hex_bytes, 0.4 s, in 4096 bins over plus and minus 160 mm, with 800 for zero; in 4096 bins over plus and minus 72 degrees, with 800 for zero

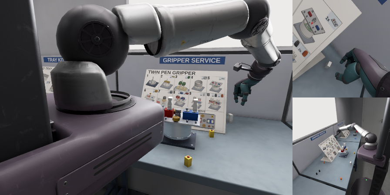R 465 191 741, -1 100 0, 0 0 100, 20, tips 15 23 124, 15 71 125, 6 44 74, -10 41 66, -22 39 59. Base. Camera 311, 0 23 97, 100 -1 0

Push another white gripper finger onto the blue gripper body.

8B28869FE800800800CB2800800800800800800800800800800800800800800800800800800
